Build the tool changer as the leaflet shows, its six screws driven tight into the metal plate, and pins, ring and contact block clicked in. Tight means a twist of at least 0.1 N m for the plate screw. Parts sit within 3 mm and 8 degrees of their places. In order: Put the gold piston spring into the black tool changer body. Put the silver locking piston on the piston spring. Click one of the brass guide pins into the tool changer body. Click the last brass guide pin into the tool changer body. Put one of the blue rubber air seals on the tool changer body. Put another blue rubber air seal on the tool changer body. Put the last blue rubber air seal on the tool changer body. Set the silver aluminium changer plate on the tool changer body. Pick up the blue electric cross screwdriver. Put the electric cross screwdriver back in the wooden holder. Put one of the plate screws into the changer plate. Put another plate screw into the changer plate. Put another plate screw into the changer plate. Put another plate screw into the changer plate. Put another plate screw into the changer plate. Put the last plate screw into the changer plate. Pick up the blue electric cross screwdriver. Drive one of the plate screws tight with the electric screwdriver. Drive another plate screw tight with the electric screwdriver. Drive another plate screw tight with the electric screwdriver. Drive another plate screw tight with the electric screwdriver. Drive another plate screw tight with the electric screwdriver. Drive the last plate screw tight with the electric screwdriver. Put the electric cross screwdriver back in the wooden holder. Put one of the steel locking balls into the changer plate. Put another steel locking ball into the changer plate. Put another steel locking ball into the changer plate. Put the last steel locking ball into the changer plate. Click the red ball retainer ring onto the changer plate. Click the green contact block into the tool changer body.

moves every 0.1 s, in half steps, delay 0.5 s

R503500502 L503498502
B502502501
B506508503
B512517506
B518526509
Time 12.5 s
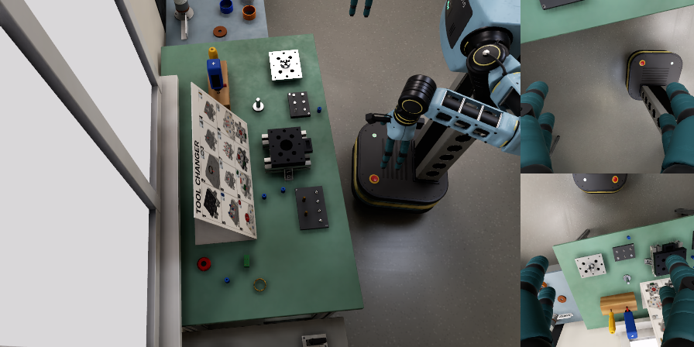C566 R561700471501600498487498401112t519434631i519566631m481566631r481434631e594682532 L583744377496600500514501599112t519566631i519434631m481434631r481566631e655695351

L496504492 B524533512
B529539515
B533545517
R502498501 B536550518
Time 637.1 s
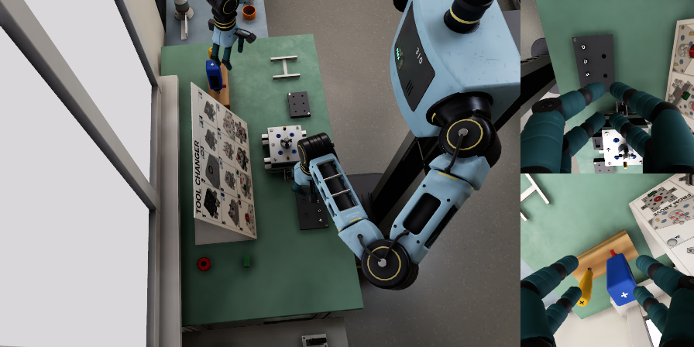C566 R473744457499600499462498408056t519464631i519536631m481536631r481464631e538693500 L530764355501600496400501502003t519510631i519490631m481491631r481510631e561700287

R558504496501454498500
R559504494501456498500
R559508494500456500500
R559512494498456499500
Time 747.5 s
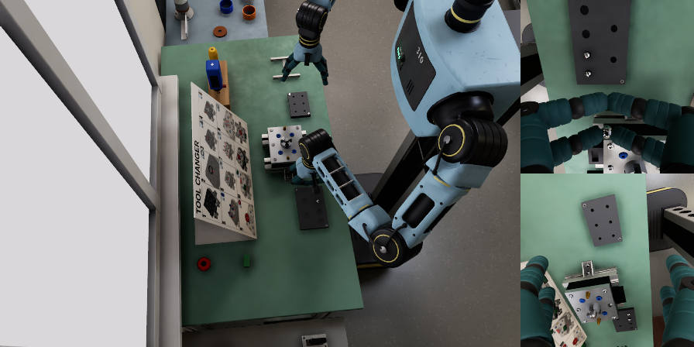C566 R530763450501599487599498486112t519434631i519566631m481566631r481434631e573694520 L533783370501600496400501495000t519506608i519494608m481489609r481511609e572727307

L487498530
L487498530
L488498529
L488498529e478496523
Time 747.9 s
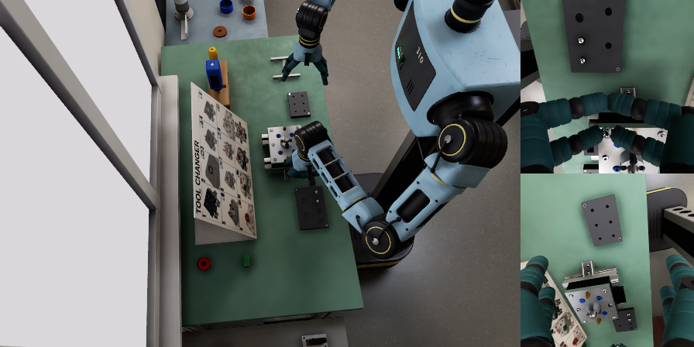C566 R530763450501599487599498486112t519434631i519566631m481566631r481434631e573694520 L530783376501600496400501495000t519506608i519494608m481489609r481511609e569729312

L488498529
L487498528e472490521
L486498529
L484498528
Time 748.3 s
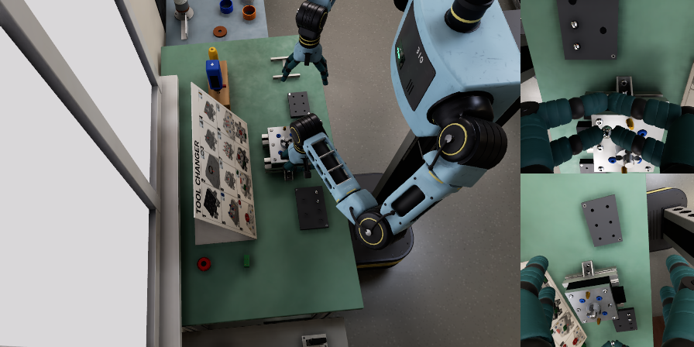C566 R530763450501599487599498486112t519434631i519566631m481566631r481434631e573694520 L527783381501600496400501495000t519506608i519494608m481489609r481511609e566729317

L486498529
L486498529
L487498530
L486498529
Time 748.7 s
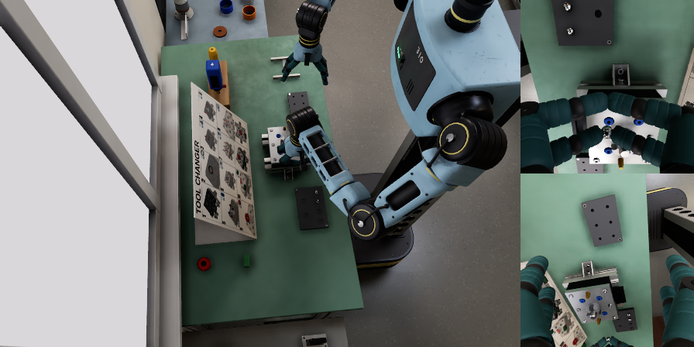C566 R530763450501599487599498486112t519434631i519566631m481566631r481434631e573694520 L525783387501600496400501495000t519506608i519494608m481489609r481511609e561728321

L486500529
L488502529
L490502530
L493502530
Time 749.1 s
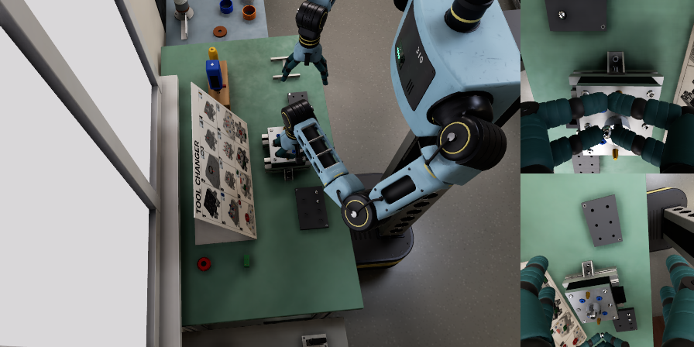C566 R530763450501599487599498486112t519434631i519566631m481566631r481434631e573694520 L522783392501600496400501495000t519506608i519494608m481489609r481511609e559728327

L492504527
L494506525
L494508521
L495506516
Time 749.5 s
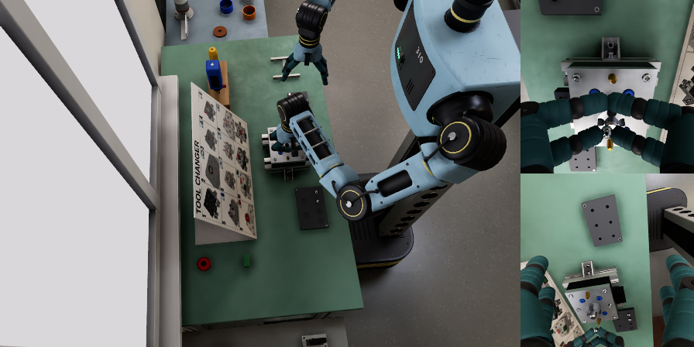C566 R529763450501599487599498486112t519434631i519566631m481566631r481434631e573694520 L519783397501600496400501495000t519506608i519494608m481489609r481511609e556727332

L497506510502498501500
L501504506
hold
L503500500
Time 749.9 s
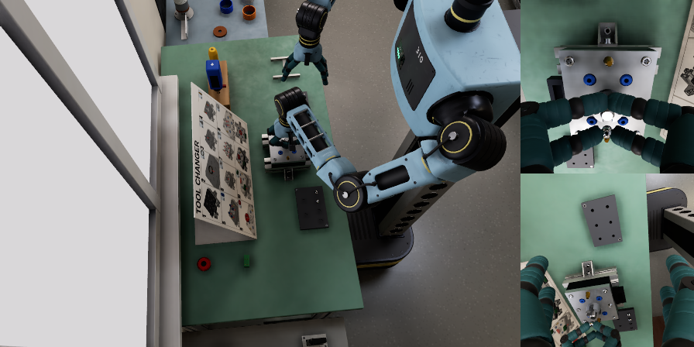C566 R530763450501599487599498486112t519434631i519566631m481566631r481434631e573694520 L518784402501600496400501495000t519506608i519494608m481489609r481511609e555726337

hold
hold
hold
hold
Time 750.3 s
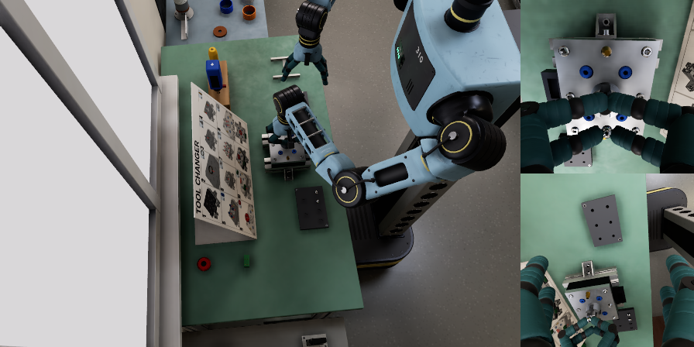C566 R530763450501599487599498486112t519434631i519566631m481566631r481434631e573694520 L517785404501600497400501494000t519506608i519494608m481489609r481511609e555726339

L502500497
L502502497
L502506497
L502508497
L502510497
L502510497
L502510497
L501508498
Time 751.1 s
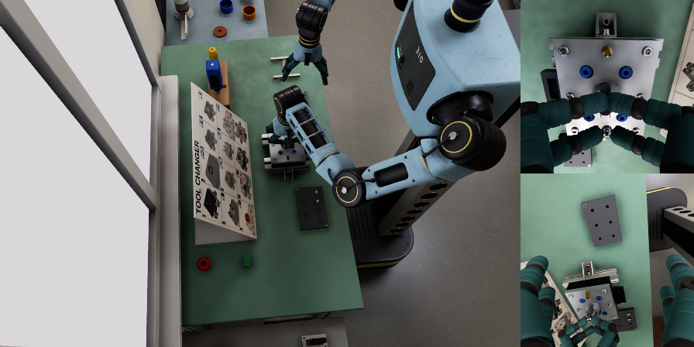C566 R530763450501599487599498486112t519434631i519566631m481566631r481434631e573694520 L517786404501600497400500494000t519506608i519494608m481489609r481511609e555726339

L501506498
L501506498
hold
L502504497
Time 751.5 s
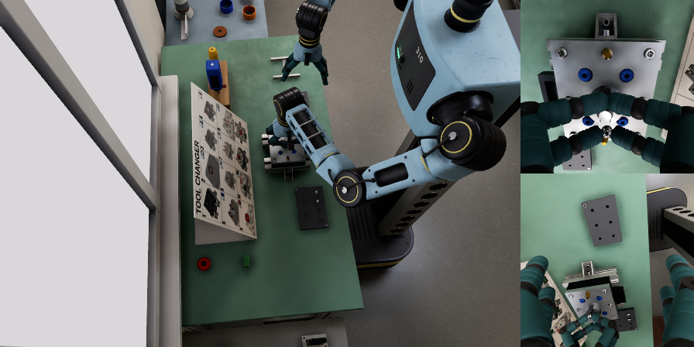C566 R530763450501599487599498486112t519434631i519566631m481566631r481434631e573694520 L517788404501600497400500494000t519506608i519494608m481489609r481511609e555726339

L504502498
hold
hold
hold
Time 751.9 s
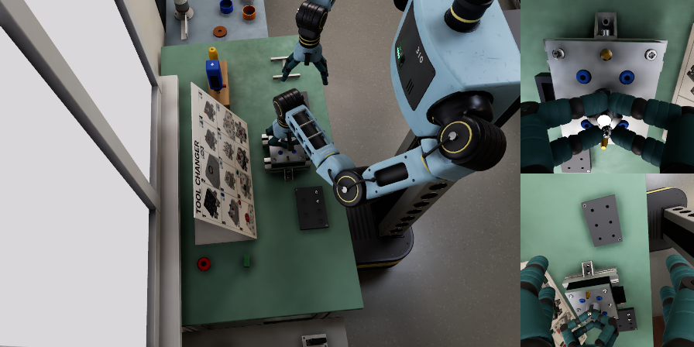C566 R530763450501599487599498486112t519434631i519566631m481566631r481434631e573694520 L517789404501600497400500494000t519506608i519494608m481489609r481511609e555727339

hold
hold
hold
L502498497
hold
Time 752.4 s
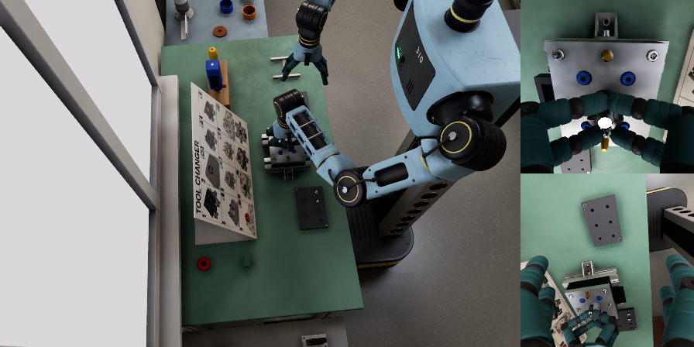C566 R530763450501599487599498486112t519434631i519566631m481566631r481434631e573694520 L517789404501600497400500494000t519506608i519494608m481489609r481511609e555727339

hold
hold
Lt500499500i500502499m500504498r500496498
Lt500503500i500498500m500502498r500499498
Lt500506501i500494501m500498500r500502500
Lt500507501i500492501m500497500r500503500
Li500494501
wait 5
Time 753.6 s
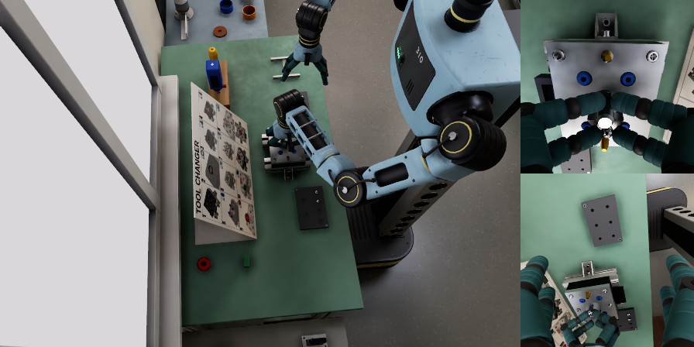C566 R530763450501599487599498486112t519434631i519566631m481566631r481434631e573694520 L517789404501600497400500494008t519512609i519488609m481487609r481513609e555727339

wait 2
L502492497t500501500i500499500r500501500
L504480495
L508466486
L513458472e494492465
L523466452e495490444
L532480437498500499500
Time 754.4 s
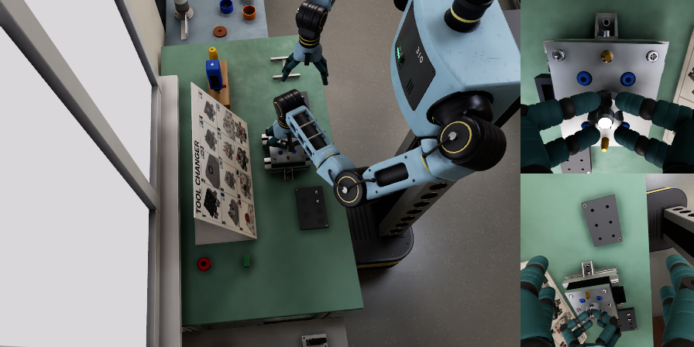C566 R530763450501599487599498486112t519434631i519566631m481566631r481434631e573694520 L517789404501600497400500494012t519514609i519486609m481486609r481514609e555727339

L538490429
L541494426
L542498424
L542502424
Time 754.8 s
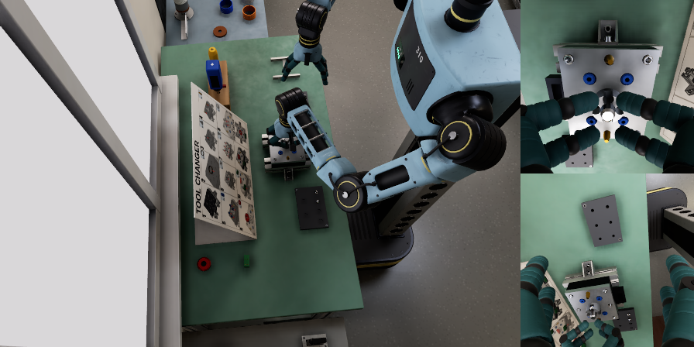C566 R529763450501599487599498486112t519434631i519566631m481566631r481434631e573694520 L519783400500600497400500494013t519515609i519485609m481486609r481515609e555726333

L540502420
L538502419
L538504419
L539510424
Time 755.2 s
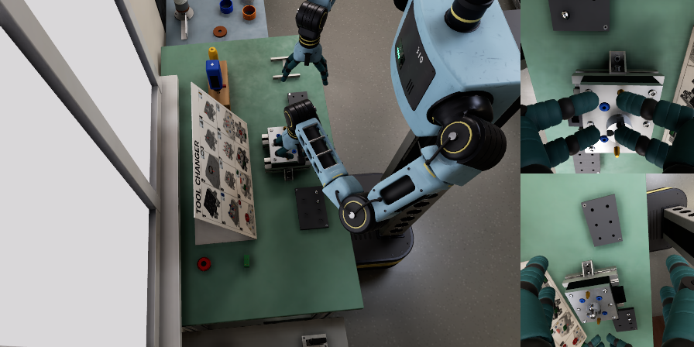C566 R530763450501599487599498486112t519434631i519566631m481566631r481434631e573694520 L525782387500600497400500494013t519515609i519485609m481486609r481515609e559726320

L538522429
L537536438498502499500
L532550447
L528560456
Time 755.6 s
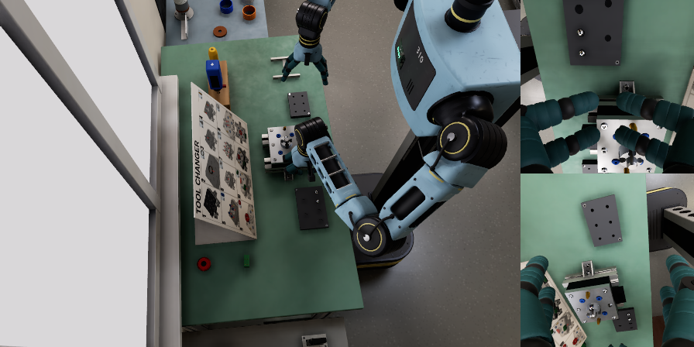C566 R530763450501599487599498486112t519434631i519566631m481566631r481434631e573694520 L532782374500600497400500494013t519515609i519485609m481486609r481515609e566724306

L528568463
L524572471
L520572480
L512570487
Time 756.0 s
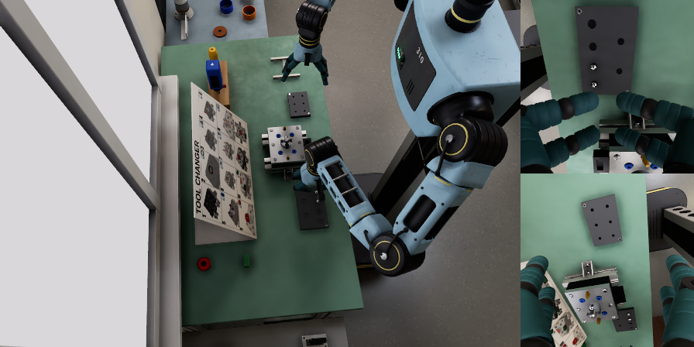C566 R530763450501599487599498486112t519434631i519566631m481566631r481434631e573694520 L538788362501600496400500494013t519515609i519485609m481486609r481515609e573721297

L508560493
L504550498
L503534500
L504522498
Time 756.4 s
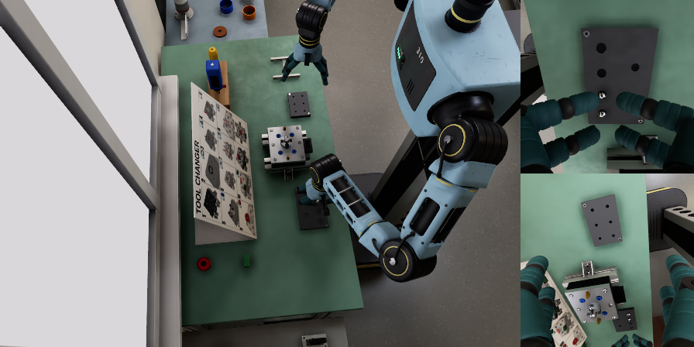C566 R530763450501599487599498486112t519434631i519566631m481566631r481434631e573694520 L541800357501600496400501495013t519515609i519485609m481486609r481515609e577722296

L504510498
L503504500
hold
hold
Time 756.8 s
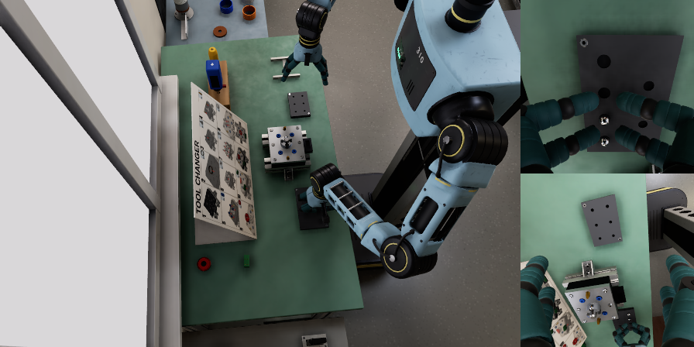C566 R530763450501599487599498486112t519434631i519566631m481566631r481434631e573694520 L542809356501600496400501495013t519515609i519485609m481486609r481515609e578724299

hold
hold
hold
L503500500
L504502498
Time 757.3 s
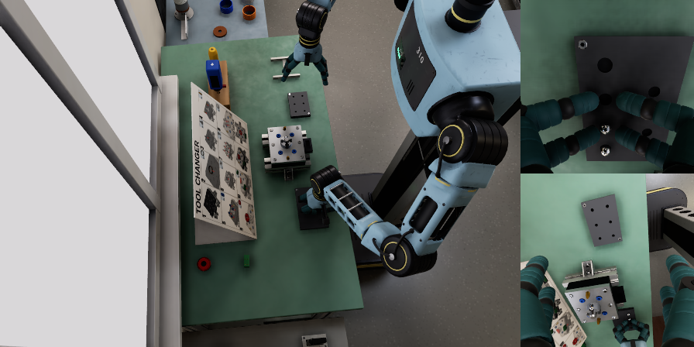C566 R530763450501599487599498486112t519434631i519566631m481566631r481434631e573694520 L542811356501600496400501495013t519515609i519485609m481486609r481515609e578725299

L506504499
L506504499
L506504499
L504502498
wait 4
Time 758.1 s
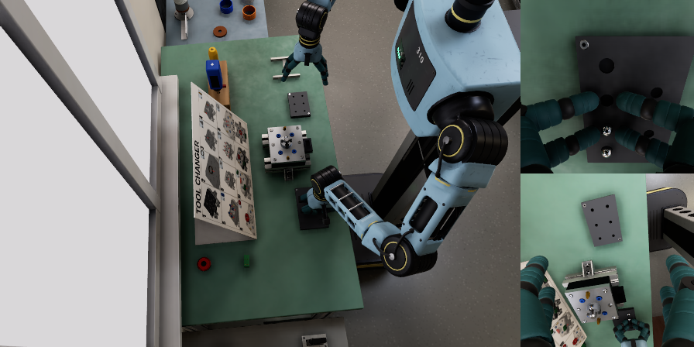C566 R530763450501599487599498486112t519434631i519566631m481566631r481434631e573694520 L543812356501600496400501495013t519515609i519485609m481486609r481515609e579725299

L502500501
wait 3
L501500498
hold
Lt500495500i500505500m500505500r500495500
hold
Lt500495500i500505500m500505500r500495500
Lt500495500i500505500m500505500r500495500
Lt500495500i500505500m500499500r500501500
Lt500495500i500505500m500499500r500501500
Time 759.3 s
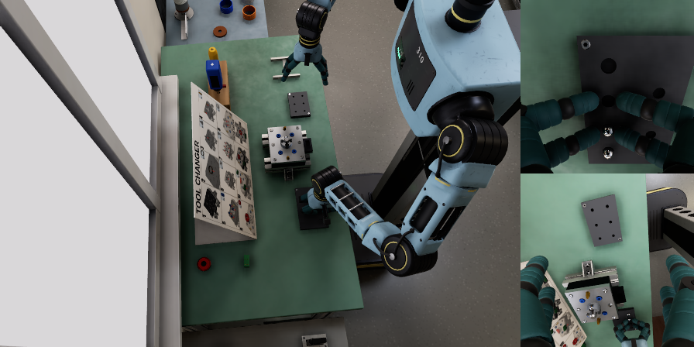C566 R530763450501599487599498486112t519434631i519566631m481566631r481434631e573694520 L543812356501600496400501495013t519515609i519485609m481486609r481515609e579725299

Lt500499498i500502498m500504497r500496497
Lt500499498i500503497m500506497r500494497
Lt500498498i500504497m500507497r500493497
hold
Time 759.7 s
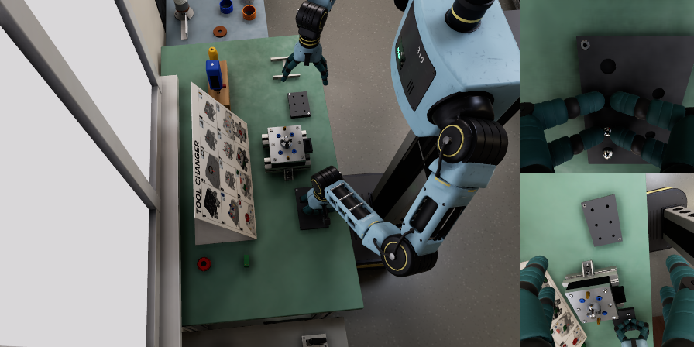C566 R530763450501599487599498486112t519434631i519566631m481566631r481434631e573694520 L543812356501600496400501495001t519508609i519491609m481490610r481511610e579725299

Lt500498499
Lt500498498i500504497m500506497r500494497
Lt500497498m500507496r500493496
Li500505496
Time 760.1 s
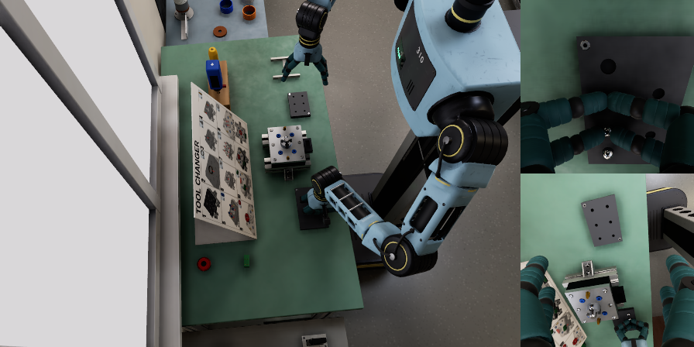C566 R530763450501599487599498486112t519434631i519566631m481566631r481434631e573694520 L543812356501600496400501495000t519506608i519493609m481491609r481510609e579725299

Lt500497498m500508495r500492495
Lt500496497i500506495m500509494
Lr500491494
Li500507495m500510494r500490494
Lt500495497m500510493r500490493
Lt500495496i500508494m500511492r500489492
hold
Lt500495496i500509493m500512491r500488491
Lt500494496r500487491
L503500500i500510492m500513490
L501498498
L501496498r500487490
hold
L503496500
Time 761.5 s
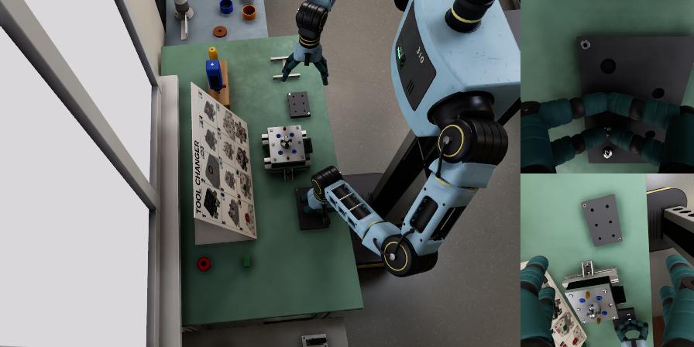C566 R530763450501599487599498486112t519434631i519566631m481566631r481434631e573694520 L543812356501600496400501495000t519505608i519494608m481491609r481509609e579725299

L503494500
hold
hold
hold
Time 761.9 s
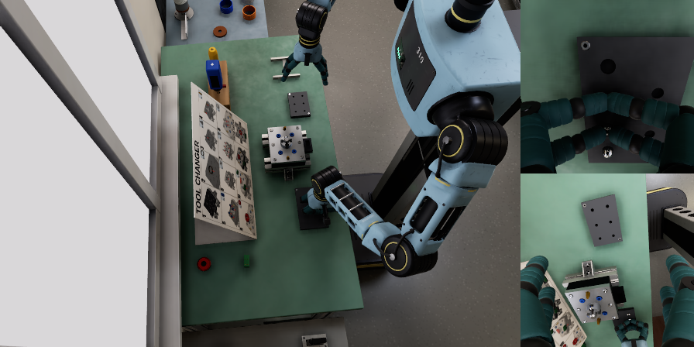C566 R529763450501599487599498486112t519434631i519566631m481566631r481434631e573694520 L543811356501600496400501495000t519505608i519495608m481491610r481509610e579725299

hold
hold
L503496500
L501496498
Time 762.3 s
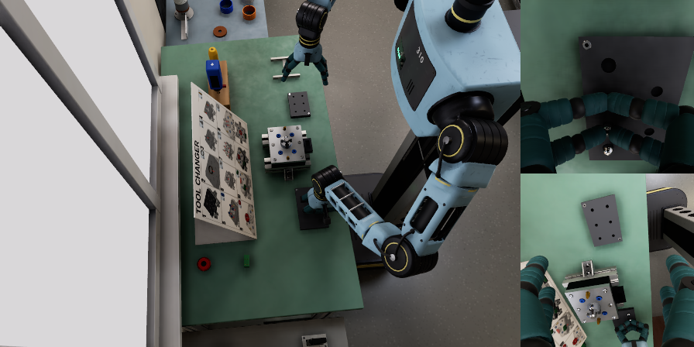C566 R530763450501599487599498486112t519434631i519566631m481566631r481434631e573694520 L543811356501600496400501495000t519505608i519495608m481491610r481509610e579725299

L501496496
L502498494
L503498492
L503498492
L503500490
L503500490
L503500490
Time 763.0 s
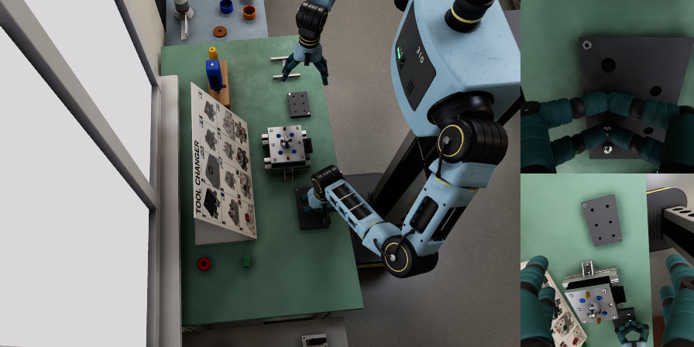C566 R530763450501599487599498486112t519434631i519566631m481566631r481434631e573694520 L543810356501600496400501495000t519505608i519495608m481491610r481509610e579724298

L502498491
L502498491
hold
L504500495
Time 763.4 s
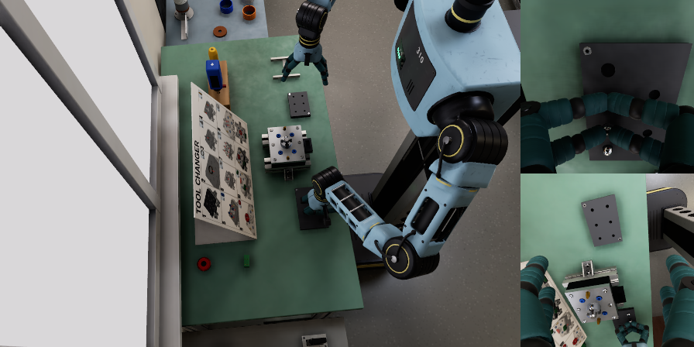C566 R530763450501599487599498486112t519434631i519566631m481566631r481434631e573694520 L543810354501600496400501495000t519505608i519495608m481491610r481509610e579724297

L504500495
L504502495
hold
hold
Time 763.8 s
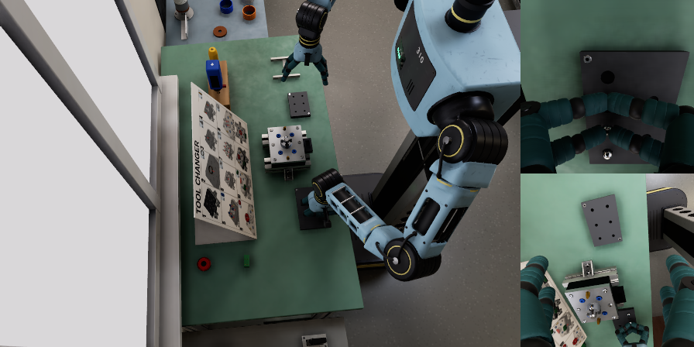C566 R530763450501599487599498486112t519434631i519566631m481566631r481434631e573694520 L543810353501600496400501495000t519505608i519495608m481491610r481509610e580723296

L503500500
hold
hold
L503500500
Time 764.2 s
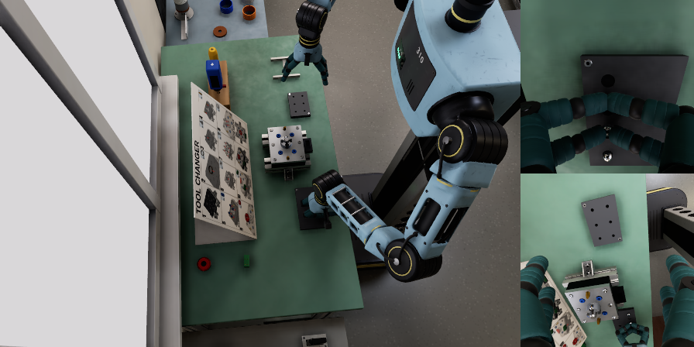C566 R530763450501599487599498486112t519434631i519566631m481566631r481434631e573694520 L543810352501600496400501495000t519505608i519495608m481491610r481509610e580723296

hold
hold
L502500501
hold
hold
L503500500
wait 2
L501500498
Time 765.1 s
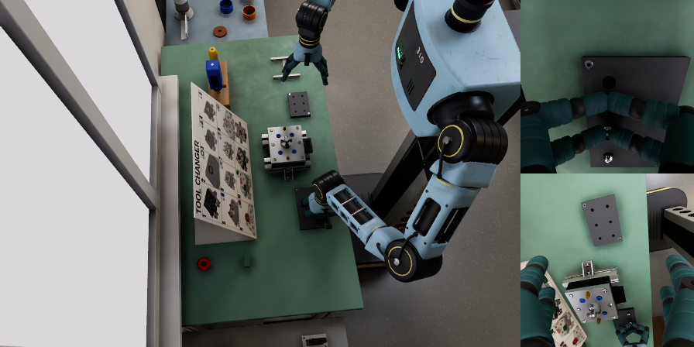C566 R530763450501599487599498486112t519434631i519566631m481566631r481434631e573694520 L544810352501600496400501495000t519505608i519495608m481491610r481509610e580723296

hold
hold
L502500501
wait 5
L501502498t500496496i500508494m500511491r500489491
Lt500501498i500501497m500505495r500495495
L501504498t500507501i500494501m500497499r500503499
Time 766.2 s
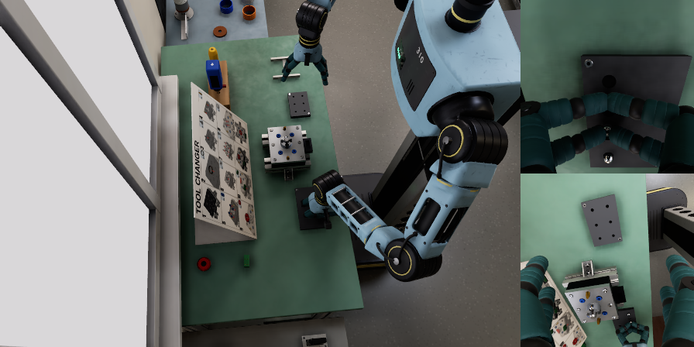C566 R530763450501599487599498486112t519434631i519566631m481566631r481434631e573694520 L544810352501600496400501495000t519505608i519495608m481491610r481509610e580723296

Lt500509502i500491502m500494500r500505500
L503504500i500492502m500493500r500506500
Lt500504501m500494501r500506501
Lm500497500r500503500
Lm500499500r500501500
Lm500501500r500499500
hold
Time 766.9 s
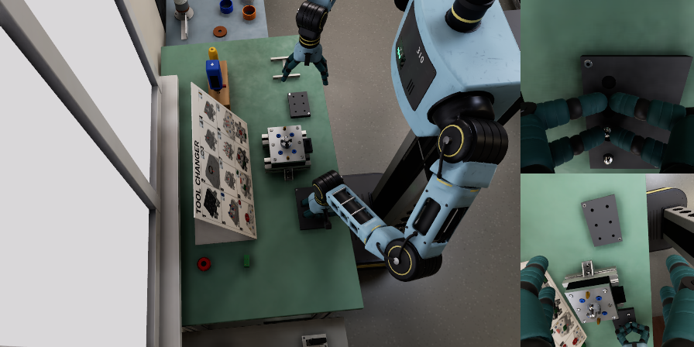C566 R530763450501599487599498486112t519434631i519566631m481566631r481434631e573694520 L544811352501600496400501495007t519512609i519489609m481488609r481512609e580723296

hold
L500502500
hold
L502502501
L502502501
hold
